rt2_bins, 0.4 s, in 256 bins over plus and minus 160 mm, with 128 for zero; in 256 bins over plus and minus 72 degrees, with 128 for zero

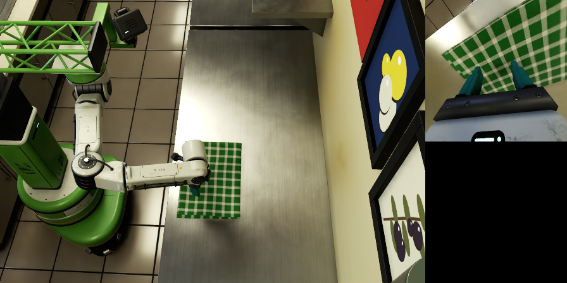R 720 -267 952, 1 0 -100, 29 96 0, 63. Camera 871 -966 2339, -7 54 -84, 100 6 -5

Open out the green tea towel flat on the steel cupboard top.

0 92 78 143 128 128 90 163
